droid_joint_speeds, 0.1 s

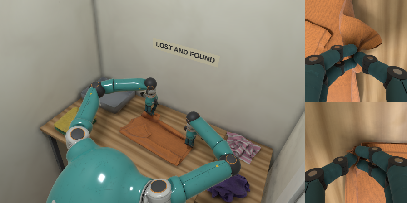R joints 114 62 -72 100 84 -86 -115, 581 -141 838, 22 0 -98, -98 -1 -22, 0, tips 0 -8 144, 12 7 145, -12 7 145. L joints 123 61 -74 89 -86 91 49, 601 159 898, 14 0 -99, 98 -12 14, 0, tips 0 5 143, 12 -7 145, -12 -6 145. Torso joints 330. Base. Camera -328 -466 1885, 65 44 -63, 58 -81 4

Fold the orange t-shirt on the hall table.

[-0.03, 0.12, -0.01, 0.35, -0.24, 0.08, 0.23, 1.00, 0.000, 0.000, 0.000, 0.000, 0.000, 0.000, 0.000, 0.000, 0.000, -0.03, 0.21, 0.06, 0.47, 0.03, -0.04, 0.62, 1.00, 0.000, 0.000, 0.000, 0.000, 0.010, 0.001, 0.000, 0.000, 0.000, 0.000, 0.000, 0.000, 0.00]
